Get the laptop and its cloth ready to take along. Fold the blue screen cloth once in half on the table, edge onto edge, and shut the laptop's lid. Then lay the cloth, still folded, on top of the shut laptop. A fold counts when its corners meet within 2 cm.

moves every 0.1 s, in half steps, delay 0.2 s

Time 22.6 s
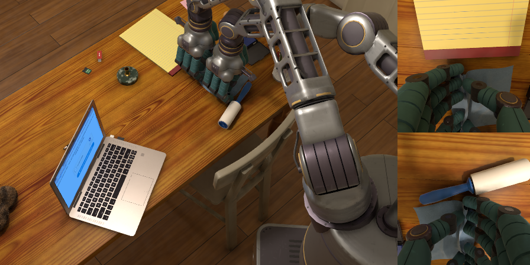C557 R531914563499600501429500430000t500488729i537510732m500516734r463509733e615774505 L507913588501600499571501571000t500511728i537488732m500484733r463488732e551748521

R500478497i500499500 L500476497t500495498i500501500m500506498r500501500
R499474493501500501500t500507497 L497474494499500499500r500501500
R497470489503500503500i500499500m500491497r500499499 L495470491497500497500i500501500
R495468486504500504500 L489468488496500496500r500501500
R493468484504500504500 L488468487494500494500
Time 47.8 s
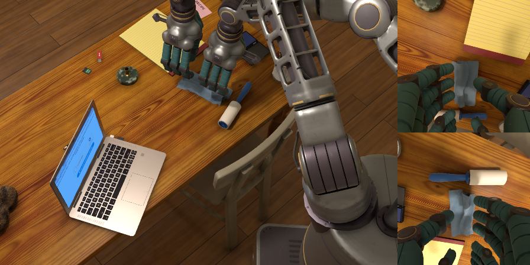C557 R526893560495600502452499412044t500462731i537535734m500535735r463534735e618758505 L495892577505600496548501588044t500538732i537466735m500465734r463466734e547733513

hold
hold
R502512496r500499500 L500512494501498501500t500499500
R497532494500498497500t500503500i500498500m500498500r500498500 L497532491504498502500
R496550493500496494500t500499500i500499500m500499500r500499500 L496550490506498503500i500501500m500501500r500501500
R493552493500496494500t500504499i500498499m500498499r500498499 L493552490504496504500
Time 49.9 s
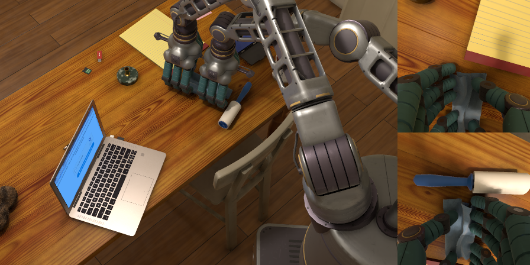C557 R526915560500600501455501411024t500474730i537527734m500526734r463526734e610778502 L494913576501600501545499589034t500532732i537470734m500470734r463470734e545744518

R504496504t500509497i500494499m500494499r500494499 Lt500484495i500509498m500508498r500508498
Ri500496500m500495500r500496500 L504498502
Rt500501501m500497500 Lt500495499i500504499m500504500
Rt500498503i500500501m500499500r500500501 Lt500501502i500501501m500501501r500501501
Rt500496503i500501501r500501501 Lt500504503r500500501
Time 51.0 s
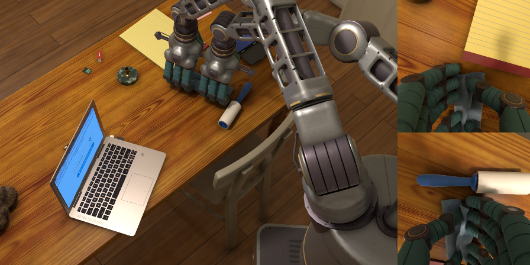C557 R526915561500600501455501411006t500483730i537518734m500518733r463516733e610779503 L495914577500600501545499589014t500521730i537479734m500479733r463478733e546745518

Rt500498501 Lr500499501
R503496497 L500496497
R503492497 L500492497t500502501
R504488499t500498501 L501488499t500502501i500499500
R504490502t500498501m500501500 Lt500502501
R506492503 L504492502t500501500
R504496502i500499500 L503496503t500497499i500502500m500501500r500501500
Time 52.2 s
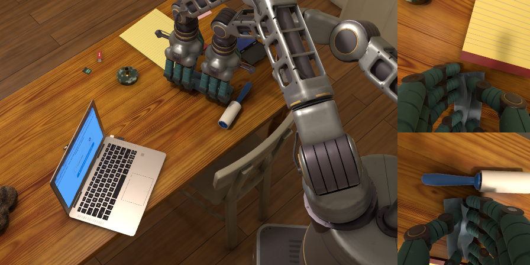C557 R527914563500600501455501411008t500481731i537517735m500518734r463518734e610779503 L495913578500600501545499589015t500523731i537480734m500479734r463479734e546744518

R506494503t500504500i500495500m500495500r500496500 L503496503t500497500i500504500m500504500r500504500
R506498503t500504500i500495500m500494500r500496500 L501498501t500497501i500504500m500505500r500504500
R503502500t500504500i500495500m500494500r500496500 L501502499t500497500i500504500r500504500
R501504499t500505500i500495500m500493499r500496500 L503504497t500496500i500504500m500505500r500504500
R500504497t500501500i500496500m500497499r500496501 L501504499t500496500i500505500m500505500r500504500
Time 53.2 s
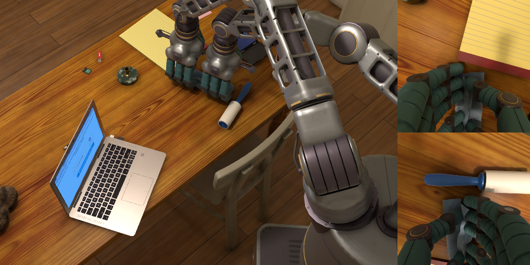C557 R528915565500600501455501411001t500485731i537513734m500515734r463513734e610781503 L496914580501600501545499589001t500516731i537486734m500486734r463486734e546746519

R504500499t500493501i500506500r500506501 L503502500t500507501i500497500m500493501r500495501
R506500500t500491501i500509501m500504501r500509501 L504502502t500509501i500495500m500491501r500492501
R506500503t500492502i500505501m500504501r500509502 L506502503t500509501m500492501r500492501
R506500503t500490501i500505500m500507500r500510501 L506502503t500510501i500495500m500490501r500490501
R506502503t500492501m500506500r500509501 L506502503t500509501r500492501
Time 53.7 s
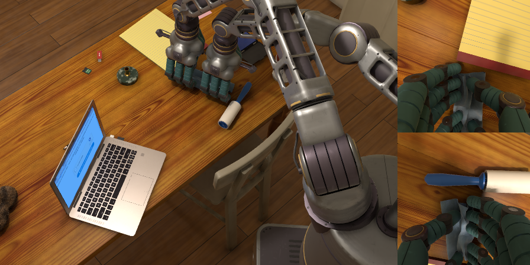C557 R528915565500600501455501411013t500477731i537520734m500518734r463519734e610781503 L496914580501600501545499589013t500522731i537481734m500480734r463481734e546746519

Ri500503500m500505500r500506501 L504502502t500507502m500494502r500493502
Ri500501500m500501500r500503500 Lt500500501i500501500m500498501r500499501
Rt500504499i500497499m500497499r500497499 Lt500493498i500504499m500503499r500503499
Rt500510498i500495499m500494499r500494499 Lt500488496i500506498m500506498r500506498
Rt500513496i500494498m500493498r500492498 Lt500488495i500506498m500507498r500506498
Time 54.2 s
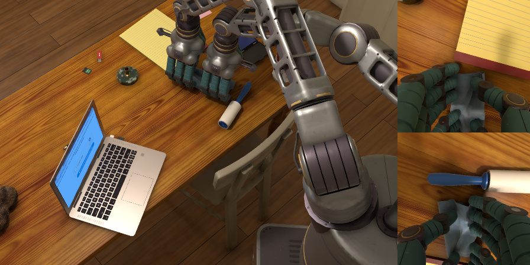C557 R528915566500600501455501411025t500470731i537524734m500524734r463526734e611782503 L497913581501600501545499589027t500528732i537478734m500473734r463475734e547746520

R504500496 Lt500493497i500503499m500504499
Rt500506498i500497499 Lt500498499m500501500
Rt500501500i500499500m500499500r500499500 Lt500501502i500500501m500499501r500500501
Rt500498502i500500501m500500501r500501501 Lt500503502i500499501r500499501
Rt500496502m500501501
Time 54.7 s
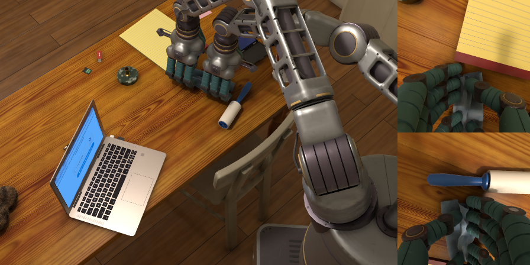C557 R528915566500600501455501411006t500483728i537517732m500517732r463518732e611782503 L496914581501600501545499589010t500518728i537484733m500480732r463481732e547747520

Rt500496502i500501501r500502501 Lt500502501m500499501r500499501
Rt500496502i500501501m500501501r500501501 Lt500503501
Rt500496502 Lt500503502i500498501m500498502r500498502
Ri500501501m500501501r500501501 Lm500498501r500498501
R504500499t500496501i500502501m500502501r500502501 L503500500t500503501i500497501r500497501
R504500502t500496502i500504501m500504501r500503501 L504502502t500504501i500496500m500498501r500497501
R506500503t500491502i500509501m500509501r500507501 L506502503t500508501i500491500m500494501r500493501
R506502503t500496501i500504500m500505500r500503500 L506502503t500505501i500496500m500498501r500496501
R506502503t500490501i500509500m500509500r500508500 L506502503t500510501i500492501m500492501r500491501
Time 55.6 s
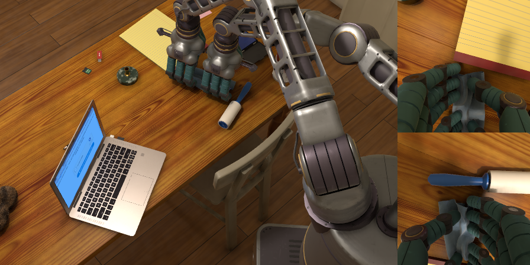C557 R529915567500600501455501411013t500478731i537520734m500519734r463521734e611782503 L497914582501600501545499589016t500523731i537480734m500478734r463479734e547747520

R507502502t500494501i500504500m500505500r500504500 L506502503t500506501i500498500m500495501r500494501
R507502502t500487501i500510500m500510500r500510500 L506502503t500512501i500493500m500489501r500488501
R507502502t500487501i500510500m500510500r500510500 L506502503t500511501m500489501r500488501
Rt500487501 Lt500511500m500490500
Ri500506501m500506501r500506501 Li500498500m500493500r500492501
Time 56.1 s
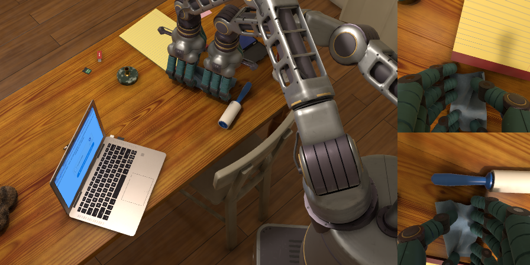C557 R529915568500600501455501411031t500470731i537529734m500530734r463529734e611783503 L497913583501600501545499589031t500531732i537472734m500472734r463472734e548747520

Rt500499500i500501500m500502500r500502500 Lt500503500
Rt500508499i500497500m500497500r500497500 Lt500495499i500502499m500502500r500501500
R503500497t500513497i500494499m500494499r500495499 Lt500489498i500504499m500506500r500504500
R504486496t500512497r500495499 L502488496t500487497i500506499m500507499r500506499
R506468497501500501500t500506499m500497500r500497500 L503472500t500492499i500503500m500504500r500503500
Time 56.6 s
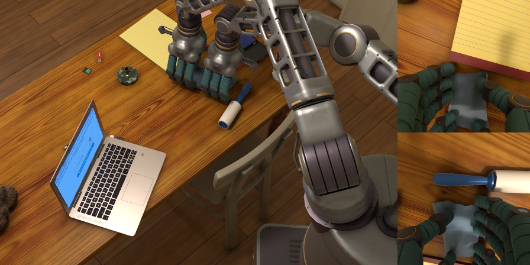C557 R529915569500600501455501411044t500463731i537536734m500536734r463535734e611784504 L498914584501600501545499589048t500539732i537468734m500464734r463465734e548748520

R507452499503500503500t500497501i500502501m500503501r500502501 L504458502501500499500t500506502i500494501m500497501r500497501
R509448497t500485502i500510501m500511501r500511501 L507454496
R511452495500500503500t500478502i500516501m500515501r500516501 L509460492500498500500
R509470495500500503500t500481502i500514501m500513501r500514501 Lm500498500
Rt500488501i500508500
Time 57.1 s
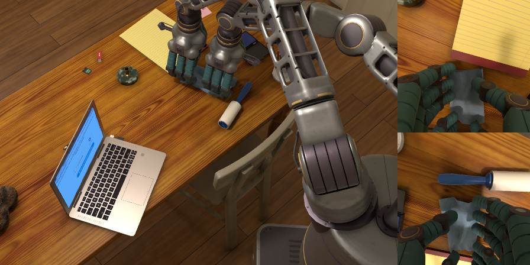C557 R530908569499600502455502411037t500469730i537534734m500535734r463534734e614774505 L498907583501600501545498589039t500534731i537467734m500467734r463466734e549743519

hold
hold
hold
R504490496 L504492496
R511472495503500503500 L509484492500498500500
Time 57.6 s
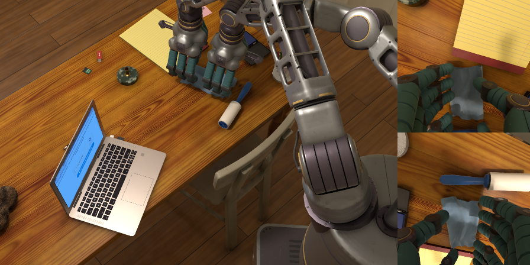C557 R531905568498600502455501411068t500450732i537547734m500547735r463547735e616770506 L499905583501600501545499590044t500537732i537465734m500465734r463465734e550741518

R521452493503500506500t500497500i500503500m500503500r500503500 L514474489500496500500
R540444484504500507500t500492500i500508500m500508500r500508500 L517466486501494501500
R559450472503498509500t500490500i500510500m500510500r500510500 L520466486501494501500
R573466461501498507500 L523470484499494501500
R577478454500498506500 L527474485497494500500
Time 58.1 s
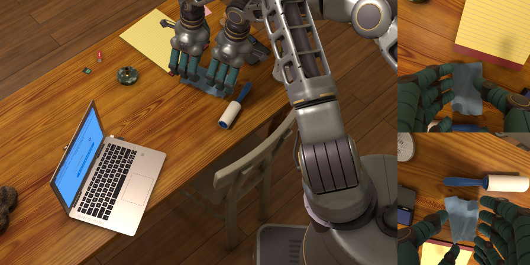C557 R534897567495600505455502411074t500448732i537550734m500550735r463550735e623758507 L501901582501600502542498591044t500537732i537465734m500465734r463465734e552736517

R577486451500498506500 L530480482
R575486453498498504500 L532484481500496500500
R563486462497498503500 L533484482500496500500
R544490471499498501500 L531486484500496500500
R524496485497498500500 L520492489
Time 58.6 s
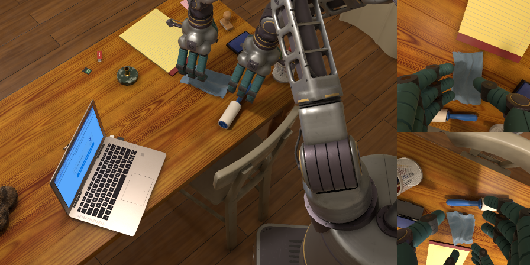C557 R553892556487599509456503410088t500440732i537558734m500557735r463557735e641734507 L507896577500600502538499593044t500537732i537465734m500465734r463465734e557729514

L507496496
R501498499
hold
L503498497t500497500i500503500m500503500r500502500
L513516493500504500500t500498500i500501500m500501500r500501500
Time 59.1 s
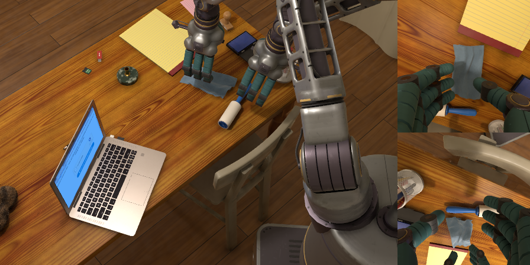C557 R558891552486599508457501410089t500440732i537558734m500557735r463558735e646730507 L511895576500600502536498593044t500537732i537465734m500465734r463465734e559726513

L520538489499508501500t500494498i500503499m500502499r500503499
R501496499 L524554485499510501500t500499500i500500501m500499500r500499500
L524554488499510501500t500496499i500502500m500502500r500502500
L517542489499508501500t500500501m500501501r500501501
L513530493500506500500t500499500m500501500r500501500
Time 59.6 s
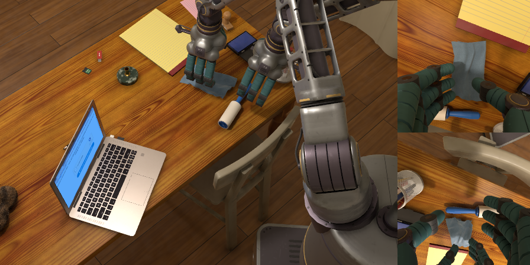C557 R558891552486599508457501410089t500440732i537558734m500557735r463558735e646730507 L515902574500600500541500591038t500533731i537468734m500467734r463467734e560730516

L506520494t500494499i500504499m500503499r500503499
L503518494t500501500i500501500m500502500r500501500
L503516497
L503514500t500501501i500501501m500501501r500501501
L503508500t500499500i500501500r500501500
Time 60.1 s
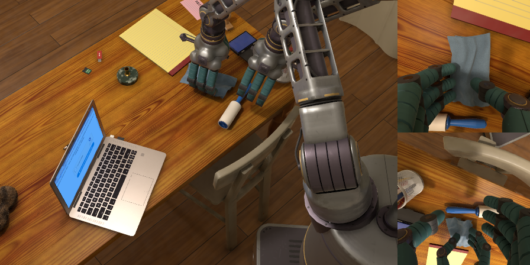C557 R558891552486599508457501410089t500440732i537558734m500557735r463558735e646730507 L517912572500600500545501589033t500530731i537470734m500469734r463469734e560736519

L504504502t500494499i500503499m500502499r500503499
L503506503t500489497i500505498m500505498r500505498
L504506504t500489496i500505498m500505498r500505498
L504504502i500504499m500504499r500504499
L506502503t500495499i500503500m500503500r500503500
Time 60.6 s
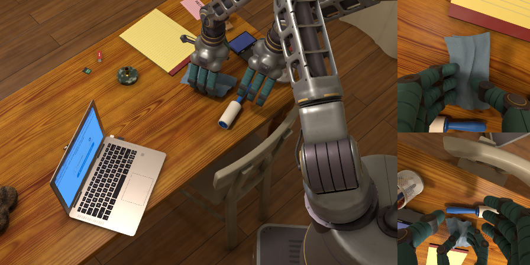C557 R558891552486599508457501410089t500440732i537558734m500557735r463558735e646730507 L517914573500600500545500589027t500527730i537473734m500472733r463472733e559738519

L506502503
L506502503i500502500m500502500
L506502503t500498500i500502500m500502500r500502500
L506502503t500498500i500502500m500502500
L506502503t500498500r500502501
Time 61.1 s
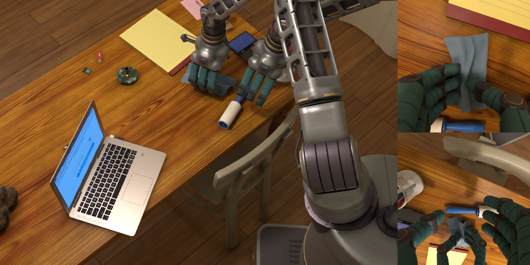C557 R558891552486599508457501410089t500440732i537558734m500557735r463558735e646730507 L518914574500600499545501590014t500519728i537478732m500477732r463476732e560738520

L506502503t500498500i500502501m500502501r500502501
L504502504t500498500
L504502504t500498500i500502500m500502500r500502500
L506502506t500498500i500503500m500502500r500502500
Lt500498500m500502500r500502500
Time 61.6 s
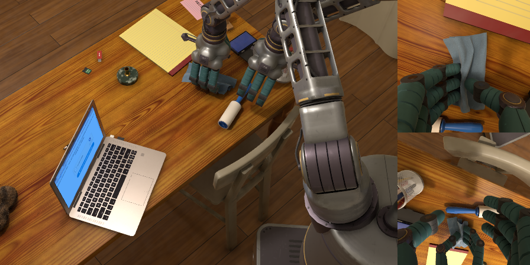C557 R558891552486599508457501410089t500440732i537558734m500557735r463558735e646730507 L518914576500600499545501589008t500516728i537480733m500479732r463480732e561739520

L504500502t500498500m500502500
Li500501500m500502500r500502500
L503498500t500498499i500502500
Lt500498500m500502501
L503496500r500501501
L501494499t500498500
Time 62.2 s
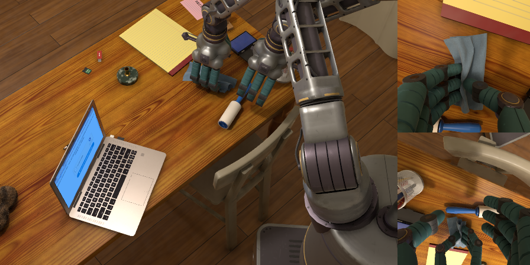C557 R558891552486599508457501410089t500440732i537558734m500557735r463558735e646730507 L519914577500600500545501589002t500513727i537484732m500483732r463483732e561739521

L501494499t500498500i500502500m500502500r500502500
L501492499t500497500r500502500
Li500502500m500503500r500502500
L503490497t500497499i500502500r500502500
L503488497t500496499i500502500m500504499r500502500
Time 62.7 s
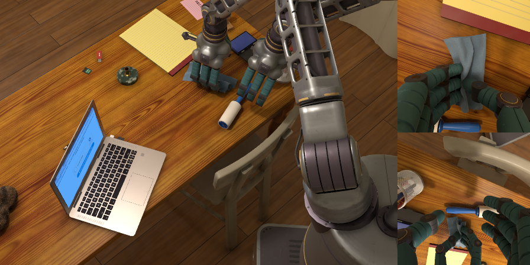C557 R558891553486599508457501410089t500440732i537558734m500557735r463558735e646730507 L519914577500600500545500589000t500512728i537486732m500483733r463485732e561739520

L501484499i500502500m500505499r500502500
L501482499r500502500
L501478499t500495498i500502500
L503474500m500506498r500502500
L504472504
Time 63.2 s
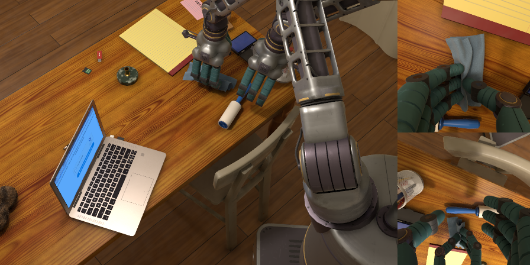C557 R558891552486599508457501410089t500440732i537558734m500557735r463558735e646730507 L519911577500600500545500589000t500511729i537489732m500484734r463488732e561737520

L505472509i500501500
L507474510t500494498
L507484507
Li500501500m500507498
Lr500501500
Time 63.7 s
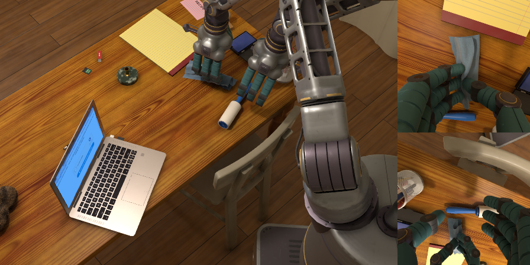C557 R558891552486599508457501410089t500440732i537558734m500557735r463558735e646730507 L520905579500600500545500589000t500511729i537490732m500483734r463489732e563733518

L500496497
Li500501500
Lt500494498
Lm500508498
Lr500501500
Lt500493497i500501500
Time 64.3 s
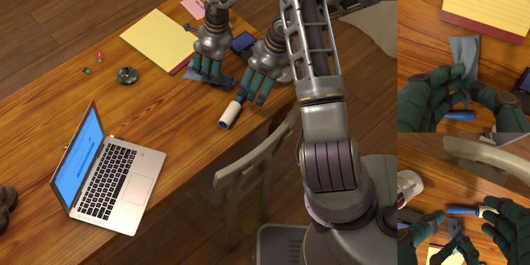C557 R558891552486599508457501410089t500440732i537558734m500557735r463558735e646730507 L520905579500600500545500589000t500511730i537492732m500483735r463490732e564734518

Lm500509497
Lr500501500
hold
hold
Li500501500
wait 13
L504482507500498500500
L507468516500496500500
L509460521500494500500
L508464523500494500500
L511472529500494500500
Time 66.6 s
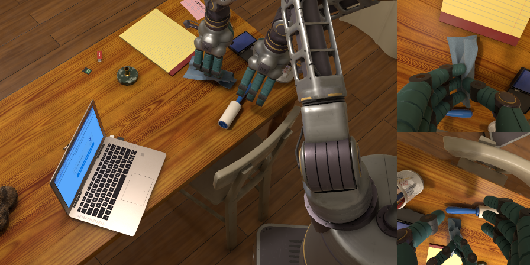C557 R558891553486599508457501410089t500440732i537558734m500557735r463558735e646730507 L521901581500600500543500590000t500511730i537493732m500483735r463491732e565733518

L511480531500494500500
L512490533500494500500
L512496533501494501500
L512506527
L512512521
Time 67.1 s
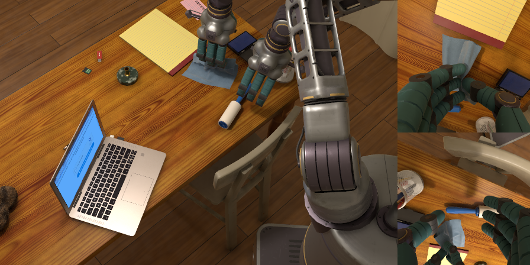C557 R558891552486599508457501410089t500440732i537558734m500557735r463558735e646730507 L523897589500600499537500593000t500511730i537493732m500483735r463492732e568734519

L509516521
L510514519
L507508510
L501500501
hold
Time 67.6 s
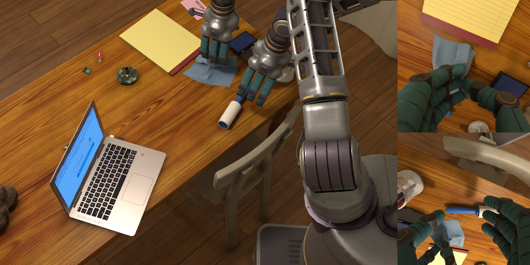C557 R558891553486599508457501410089t500440732i537558734m500557735r463558735e646730507 L525901596500600499537501593000t500511730i537493732m500483735r463492732e570740522

hold
hold
hold
hold
hold
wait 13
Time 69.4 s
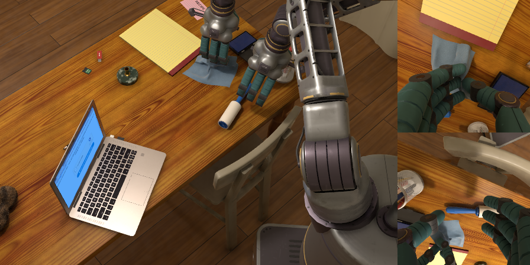C557 R558891552486599508457501410089t500440732i537558734m500557735r463558735e646730507 L525901596500600500537500593000t500511730i537493732m500483735r463492732e570741523

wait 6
L497500489
L493504479
L492506472
L493506473
L493506476
L495510477
L495512477497500500500
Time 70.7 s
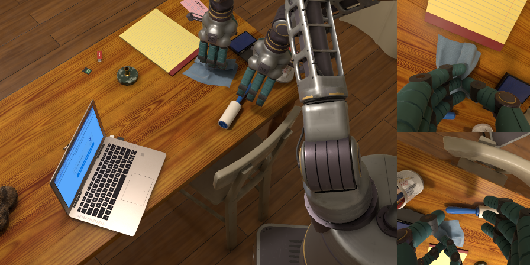C557 R558891552486599508457501410089t500440732i537558734m500557735r463558735e646730507 L523903591500600500537500593000t500511730i537493732m500483735r463492732e568739522

L496512479497502500500
L497504486
hold
hold
hold
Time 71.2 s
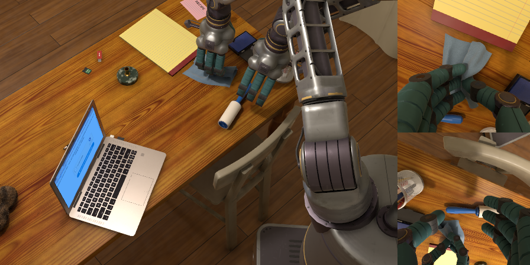C557 R558891553486599508457501410089t500440732i537558734m500557735r463558735e646730507 L522907586500600499538501593000t500511730i537493732m500483735r463492732e567739522

hold
L499498487
L493498476
L491498470
L492498472
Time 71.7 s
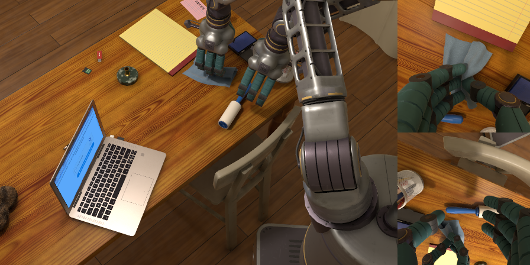C557 R558891553486599508457501410089t500440732i537558734m500557735r463558735e646730507 L521907586500600499538501593000t500511730i537493732m500483735r463492732e567739521

L494498470
L492498472
L492498472
L493498473
L496498482
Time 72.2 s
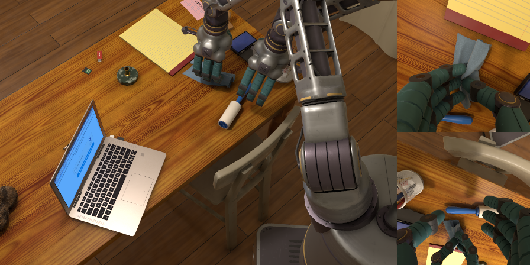C557 R558891553486599508457501410089t500440732i537558734m500557735r463558735e646730507 L519908579500600500538501593000t500511730i537493732m500483735r463492732e564736519

L499496493
hold
hold
hold
hold
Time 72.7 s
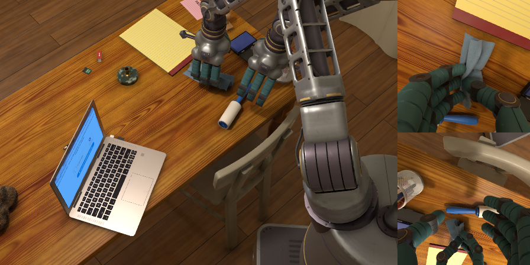C557 R558891552486599508457501410089t500440732i537558734m500557735r463558735e646730507 L518908575500600499538501593000t500511730i537493732m500483735r463492732e562735519

L490494490500502500500t500487495i500503499m500512496r500503499
L478494480500506500500t500485493i500504498m500513495r500504498
L471494473500506500500r500504498
L474494473501506499500t500485493i500503499m500515495r500503499
L475494474501506499500
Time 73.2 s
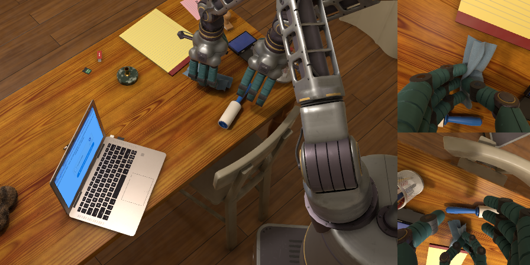C557 R558891552486599508457501410089t500440732i537558734m500557735r463558735e646730507 L515908573500600499540501592000t500509730i537496731m500482735r463494731e561734518

L474492475500506500500i500501500
L475496474500506500500
L477498473500506500500r500501500
L477500473500506500500
L475500474499506501500m500517494
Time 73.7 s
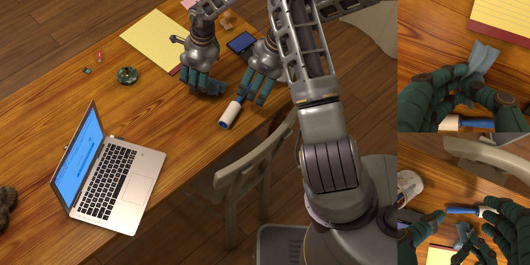C557 R558891553486599508457501410089t500440732i537558734m500557735r463558735e646730507 L508908567500600500545500589000t500508729i537498730m500481736r463496731e554732515

L478502474500506500500i500501500
L481502477500506500500
L489506488
L503510503t500486493
L510514510
